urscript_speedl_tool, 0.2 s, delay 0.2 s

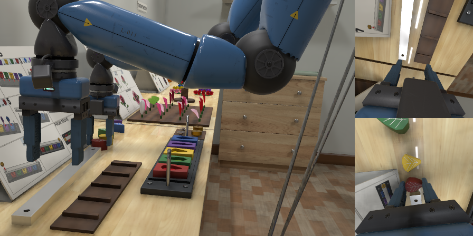R -195 270 1035, 0 100 0, 100 0 -4, 42. L -184 186 609, 0 100 0, 100 0 -9, 62. Camera 1016, 1 19 98, 100 -5 0

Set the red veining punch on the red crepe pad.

speedl(in_tool([-0.001, 0.000, -0.083, 0.00, 0.00, 0.00]), a=5) # right
rq_move(151) # right
speedl(in_tool([0.000, 0.000, 0.000, 0.00, 0.00, 0.00]), a=5) # left
rq_move(88) # left
